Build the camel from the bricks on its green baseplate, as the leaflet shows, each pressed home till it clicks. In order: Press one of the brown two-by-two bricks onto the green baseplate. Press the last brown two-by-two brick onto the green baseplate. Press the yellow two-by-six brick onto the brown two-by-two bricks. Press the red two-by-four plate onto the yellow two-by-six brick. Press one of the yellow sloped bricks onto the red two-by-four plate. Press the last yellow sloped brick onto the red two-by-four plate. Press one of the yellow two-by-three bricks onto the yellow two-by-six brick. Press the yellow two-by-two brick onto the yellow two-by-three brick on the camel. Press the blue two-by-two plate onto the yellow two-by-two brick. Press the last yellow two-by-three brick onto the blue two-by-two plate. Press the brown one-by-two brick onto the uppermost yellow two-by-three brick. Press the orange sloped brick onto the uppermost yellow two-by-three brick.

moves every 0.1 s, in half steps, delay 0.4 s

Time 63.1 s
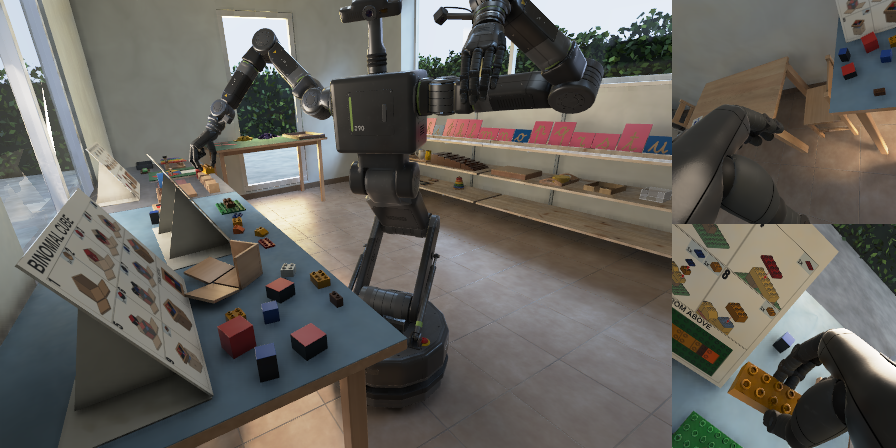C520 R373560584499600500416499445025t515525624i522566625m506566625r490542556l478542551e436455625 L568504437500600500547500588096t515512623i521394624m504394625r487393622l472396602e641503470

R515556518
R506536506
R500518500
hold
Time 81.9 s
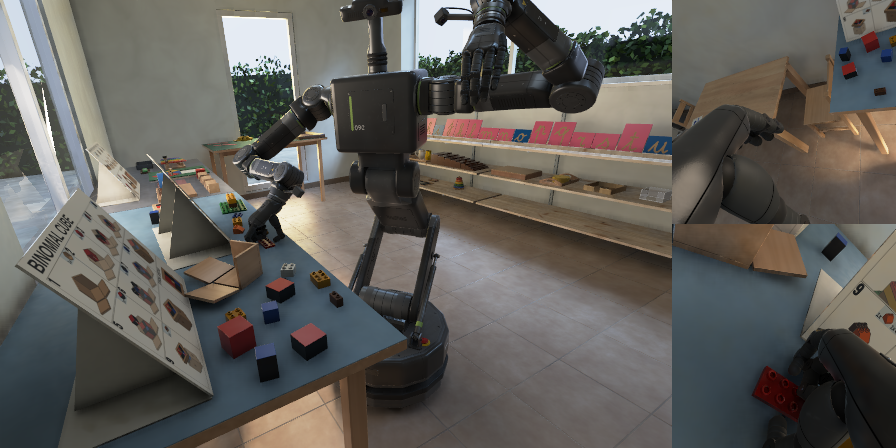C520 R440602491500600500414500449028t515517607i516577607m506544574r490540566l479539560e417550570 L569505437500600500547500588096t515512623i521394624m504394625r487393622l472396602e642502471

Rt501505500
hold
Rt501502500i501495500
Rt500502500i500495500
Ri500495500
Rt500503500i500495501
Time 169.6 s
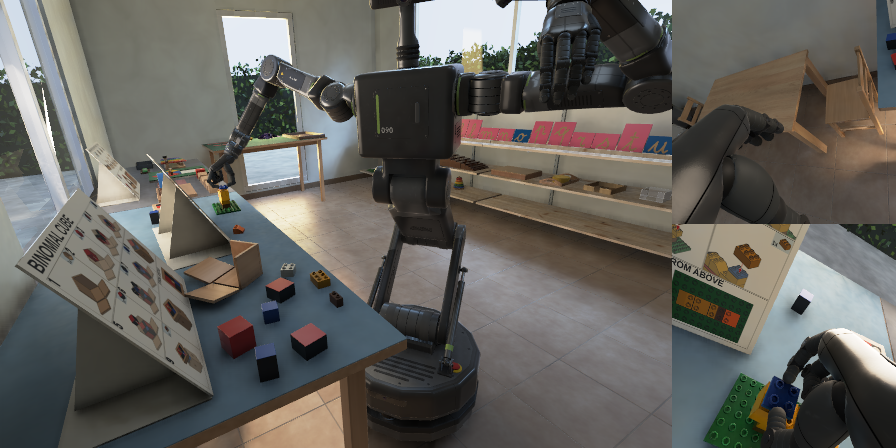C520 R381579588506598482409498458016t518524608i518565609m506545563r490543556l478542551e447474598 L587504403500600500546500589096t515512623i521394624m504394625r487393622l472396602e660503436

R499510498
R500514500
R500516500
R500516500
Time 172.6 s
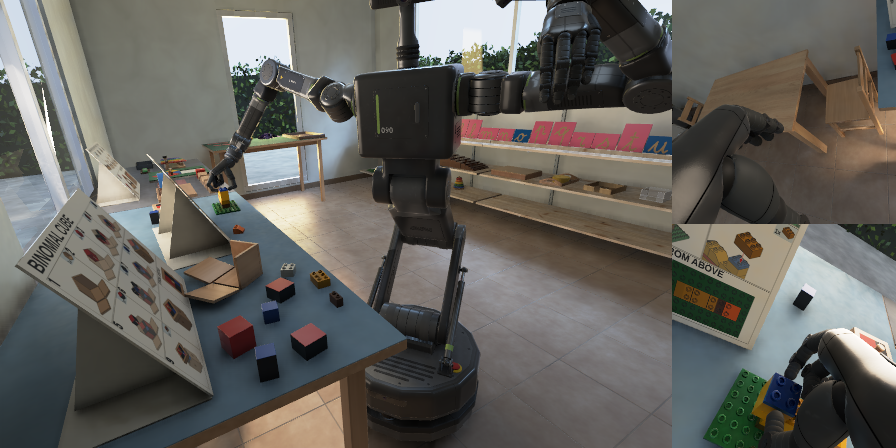C520 R380582589505598482409497458026t518518608i518573609m506544565r490542557l478541551e446477598 L587504403500600500546500589096t515512623i521394624m504394625r487393622l472396602e660503436

R501482497501500497500r500500502l501499504
R502466495r500500502
R506452492l500500501
R514450466
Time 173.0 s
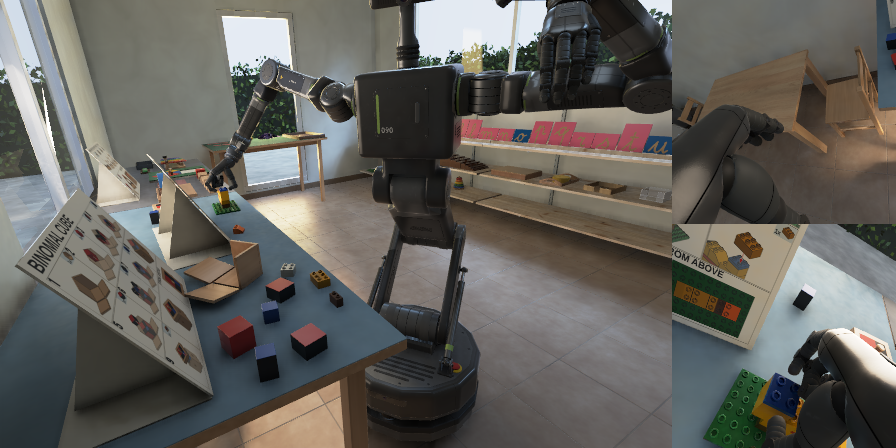C520 R380582588505598481409497458028t516517607i516577608m506544573r490541564l479539558e446477598 L587504403500600500546500589096t515512623i521394624m504394625r487393622l472396602e660503436

R524460433503500501500
R535478399
R545492383504500501500
R551500377504500501500
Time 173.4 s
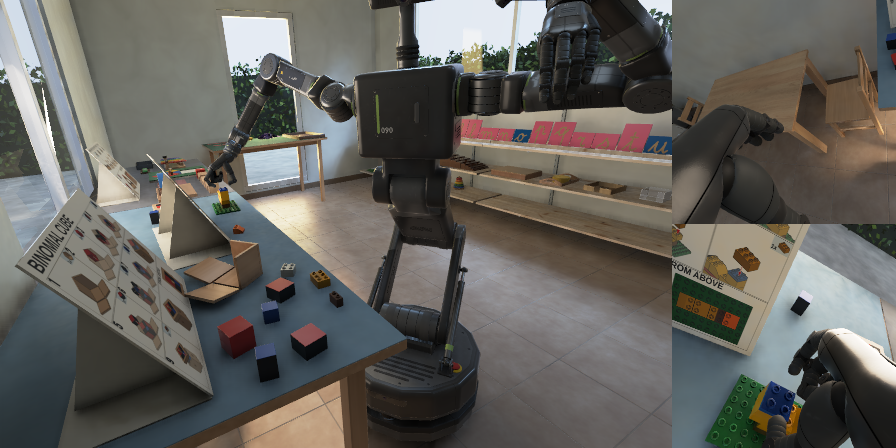C520 R381575587506598482409498458028t516517607i516577608m506543574r490541566l479539559e448470597 L587504403500600499546500589096t515512623i521394624m504394625r487393622l472396602e660503436

R553502376
R555504376503500501500
R556506373503500501500
R560506374505500502500
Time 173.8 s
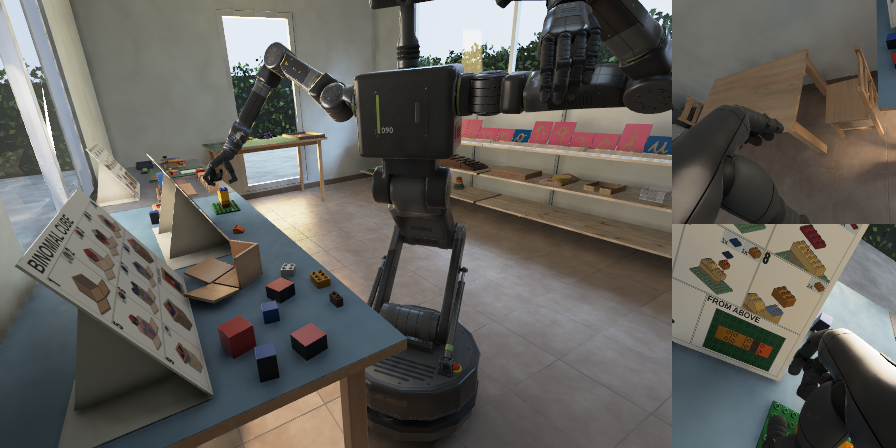C520 R389572566506599485409499458028t516517607i516577608m506543574r490541566l479539559e453465597 L587504403500600500546500589096t515512623i521394624m504394625r487393622l472396602e660503436

R564504372e475568513
R565504374504500501500e456564490
R566506376504500501500
R569510379504500501500
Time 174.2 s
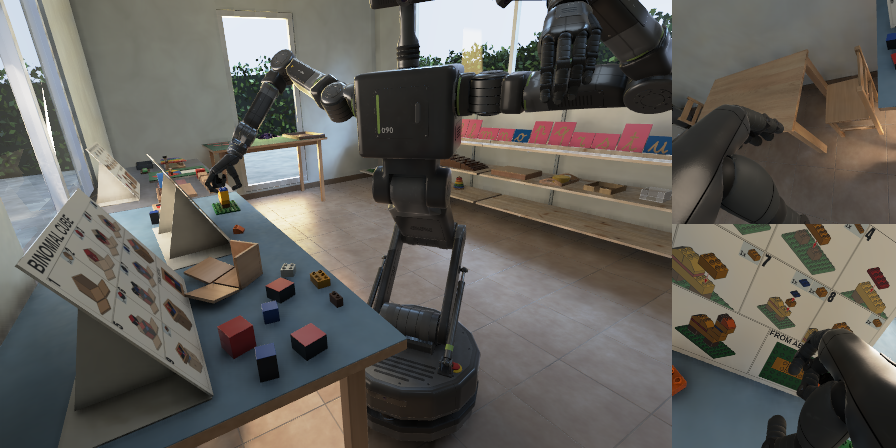C520 R400574542505599487409499458028t516517607i516577608m506543574r490541566l479539559e455474605 L587504403500600500546500589096t515512623i521394624m504394625r487393622l472396602e660503436

R569510381505500502500
R573510384
R575508386504500501500
R576510388504500501500
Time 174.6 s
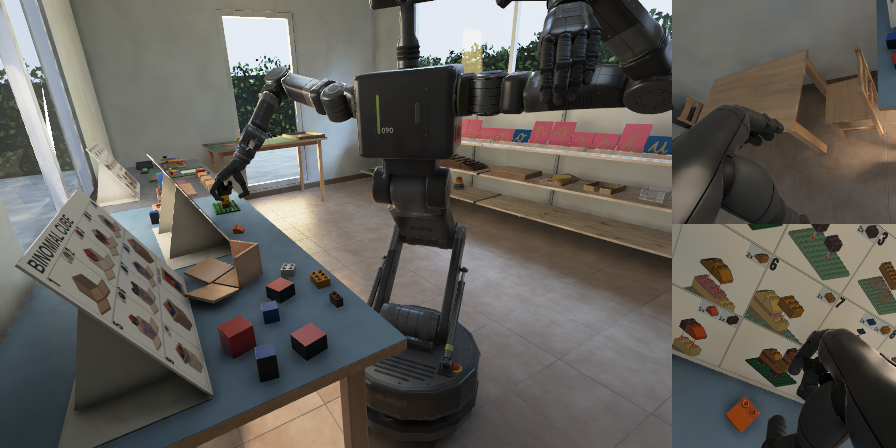C520 R412575517504599489409499458028t516517607i516577608m506543574r490541566l479539559e444487601 L587504403500600500546500589096t515512623i521394624m504394625r487393622l472396602e660503436

R577510385504500501500
R577508385504500501500
R578504389504500501500e467580347
R584504393505498502500e483570339
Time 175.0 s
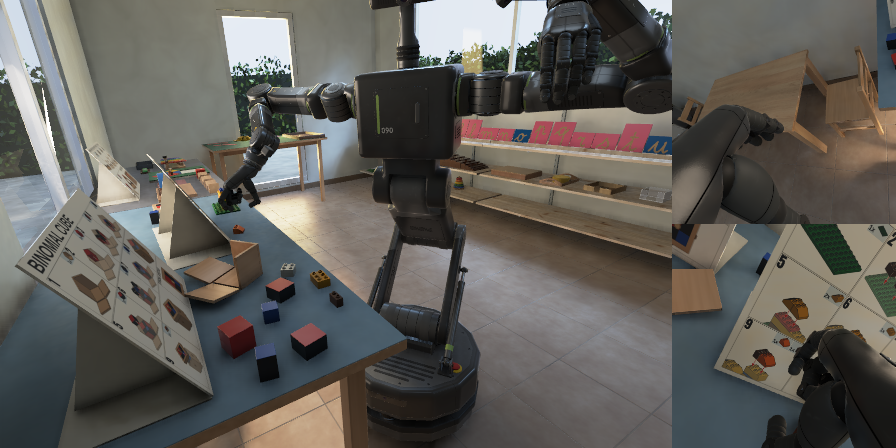C520 R426577495503600492409500458028t516517607i516577608m506543574r490541566l479539559e429502582 L587504403500600500546500589096t515512623i521394624m504394625r487393622l472396602e660503436

R591506395e501564335
R593508394503500503500e517560334
R590508393504500501500
R585506397504500501500
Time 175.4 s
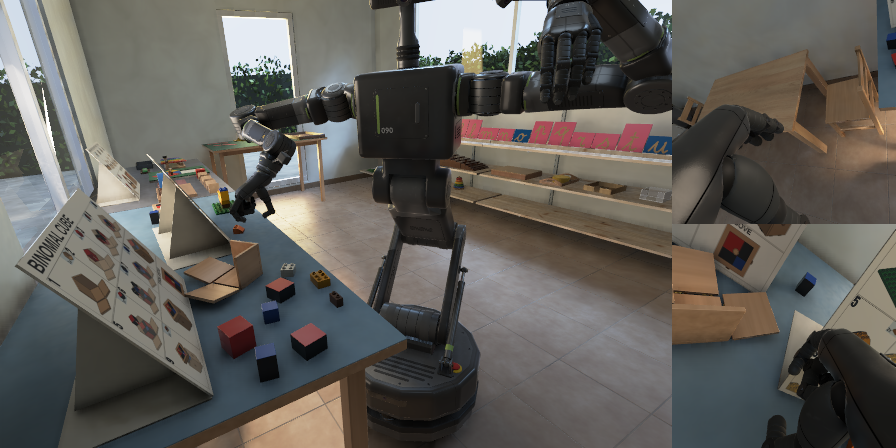C520 R441578473503600495409500458028t516517607i516577608m506543574r490541566l479539559e421518553 L587504402500600500546500589096t515512623i521394624m504394625r487393622l472396602e660503436

R587508401504500501500
R590508404503500501500e567526369
R595506402503500501500e578518374
R586508418e575514396
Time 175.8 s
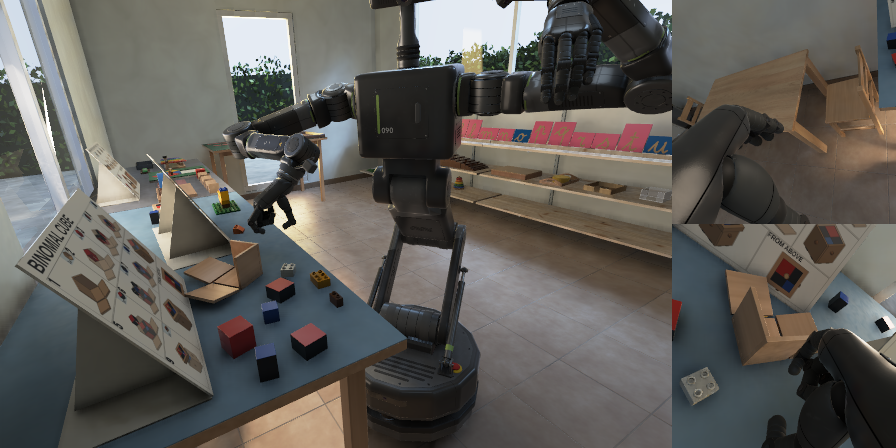C520 R459580452502600498409501458028t516517607i516577608m506543574r490541566l479539559e426529522 L587505402500600500546500589096t515512623i521394624m504394625r487393622l472396602e660503436

R572512439503500501500e565514425
R542520469
R516522486
R500520500
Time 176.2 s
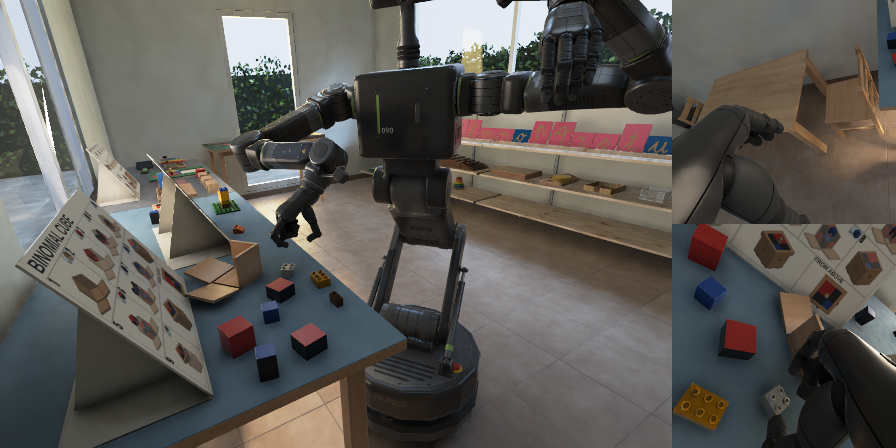C520 R476581434501600501409501458028t516517607i516577608m506543574r490541566l479539559e440533498 L587505402500600500546500589096t515512623i521394624m504394625r487393622l472396602e660502436

R499508503
hold
hold
hold
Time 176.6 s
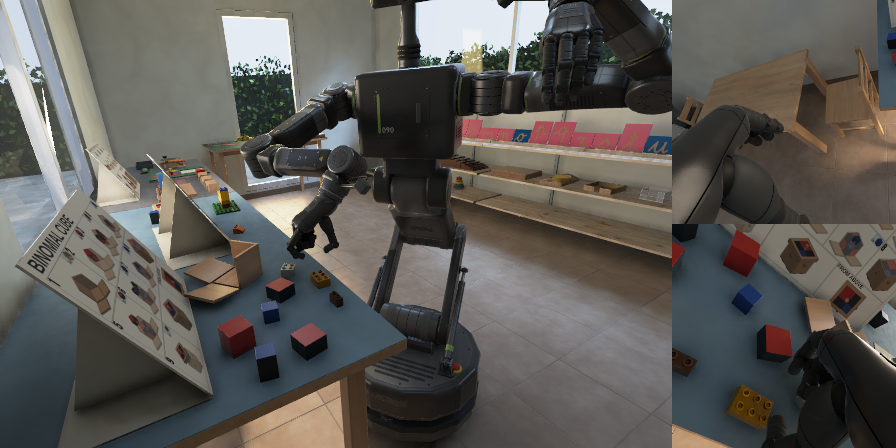C520 R481586429500600502409501458028t516517607i516577608m506543574r490541566l479539559e446536493 L587505402500600500546500589096t515512623i521394624m504394625r487393622l472396602e660502436

hold
hold
R498498505
hold
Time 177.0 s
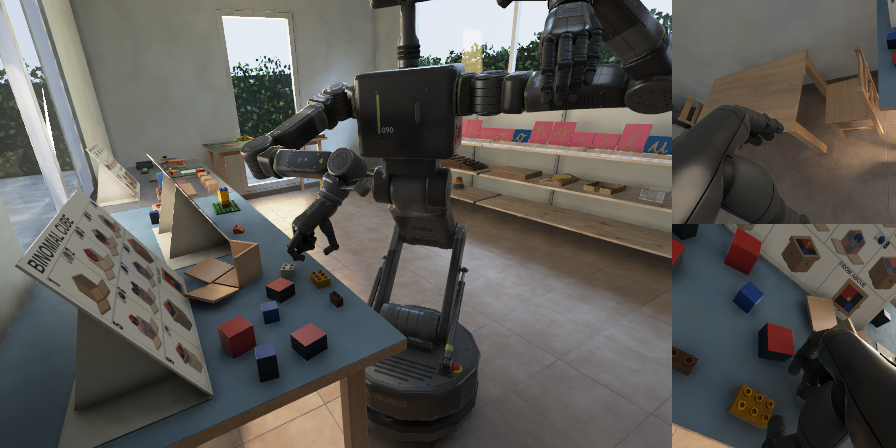C520 R482586429500600501409501458028t516517607i516577608m506543574r490541566l479539559e446536493 L587505402500600500546500589096t515512623i521394624m504394625r487393622l472396602e660502436

R499498503
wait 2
Ri500500501m500500501
Rt501497506i500505508m500501508
Rt502489514i502516516m499510530
Rt501479516i505524514m499537546
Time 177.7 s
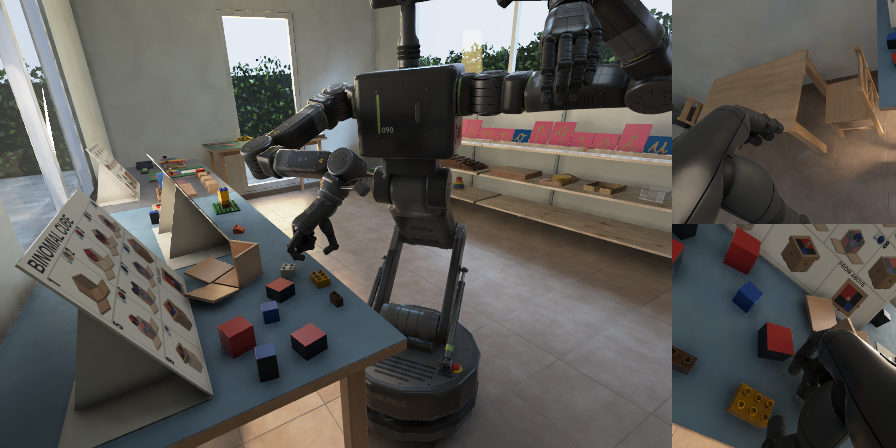C520 R481586429500600501409501458028t516517607i516577608m506543574r490541566l479539559e445536493 L587505402500600500546500589096t515512623i521394624m504394625r487393622l472396602e660502436

Rt498476510i505521507m500559539
Rt498483503i506509502m501545520
Rt498493500i504504500m501525503
Rt499497499m501511499
hold
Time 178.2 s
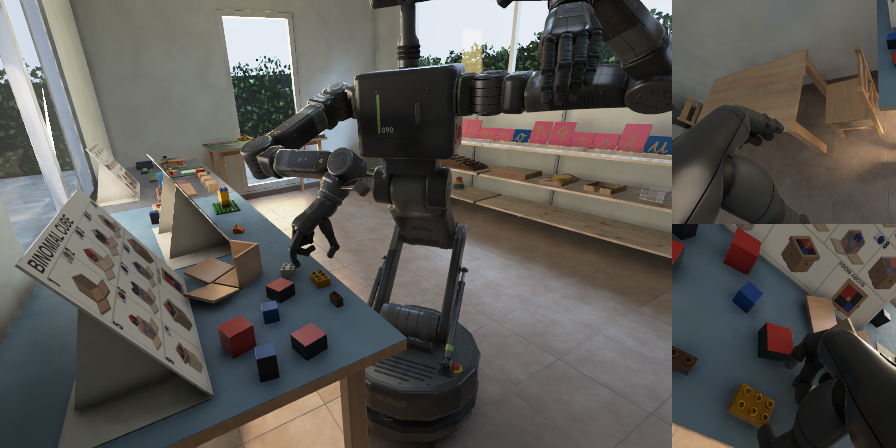C520 R481586429500600501409501458066t518501623i519599624m505565616r490541566l479539559e445536493 L587505402500600500546500589096t515512623i521394624m504394625r487393622l472396602e660502436

R501498502t500504501i500496501m500495500
R503500503498498501500t500510501i500490501m500488500
R505502502t500515501i500486501m500488500
R507506502498496501500t500513500i500488500m500488500
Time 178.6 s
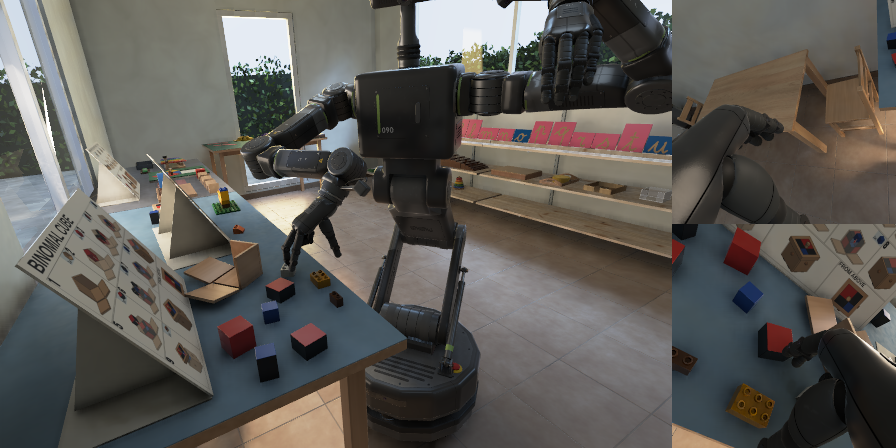C520 R481586429500600501409501458096t515489623i524606624m506604625r490541566l479539559e445536493 L587505402500600500546500589096t515512623i521394624m504394625r487393622l472396602e660502436

R507508502t500512500i500489500m500488500
R507514502t500513500i500489500m500488500
R504520501t500506500i500489500m500495500
R503526501t500504500i500496500m500495500
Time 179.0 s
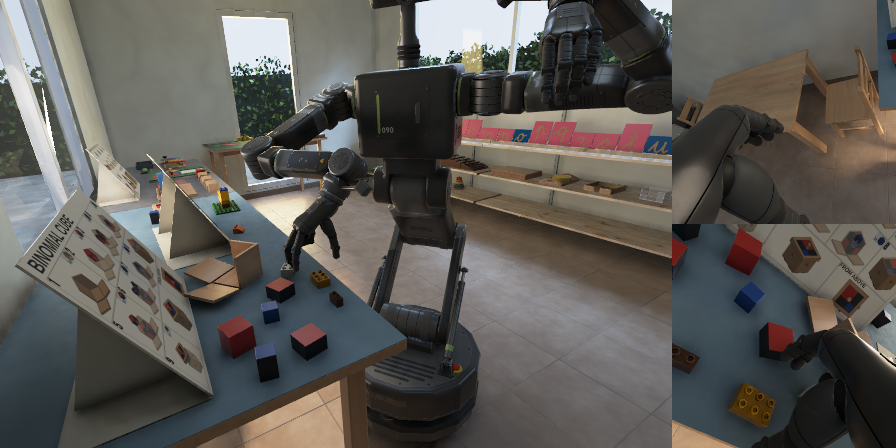C520 R482586429500600500410500457077t515501624i524593626m506593625r490541566l479539559e446536493 L587505402500600500546500589096t515512623i521394624m504394625r487393622l472396602e660502436

R500530500t500503500i500497500m500496500
R498528501
R499522503t500503500i500496500
R499514504t499500500i500499500
